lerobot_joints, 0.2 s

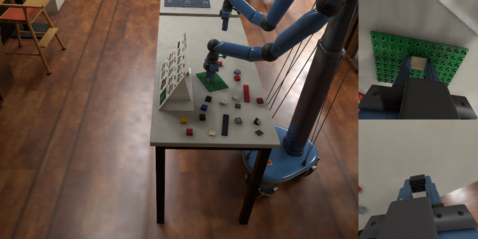R joints 42 12 100 0 -112 -21, 393 -496 131, 0 0 -100, -36 -93 0, 30. L joints -30 27 58 0 -85 52, 523 -42 23, 0 0 -100, 37 -93 0, 31. Torso joints 749. Base. Camera 777 1619 1203, -4 -74 -67, -100 2 4
{"right_j1.pos": 41.8, "right_j2.pos": 12.1, "right_j3.pos": 100.4, "right_j4.pos": -0.2, "right_j5.pos": -112.3, "right_j6.pos": -21.0, "right_grip.pos": 32, "left_j1.pos": -30.1, "left_j2.pos": 27.2, "left_j3.pos": 58.3, "left_j4.pos": 0.0, "left_j5.pos": -85.3, "left_j6.pos": 51.8, "left_grip.pos": 33, "t1.pos": 749.1, "forward.pos": 0.0, "left.pos": 0.0, "turn_left.pos": 0.0}

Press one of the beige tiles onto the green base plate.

{"right_j1.pos": 41.7, "right_j2.pos": 12.2, "right_j3.pos": 100.4, "right_j4.pos": -0.2, "right_j5.pos": -112.4, "right_j6.pos": -21.0, "right_grip.pos": 0, "left_j1.pos": -30.2, "left_j2.pos": 27.1, "left_j3.pos": 58.4, "left_j4.pos": -0.1, "left_j5.pos": -85.3, "left_j6.pos": 52.3, "left_grip.pos": 49, "t1.pos": 748.8, "forward.pos": 0.0, "left.pos": 0.0, "turn_left.pos": 0.0}
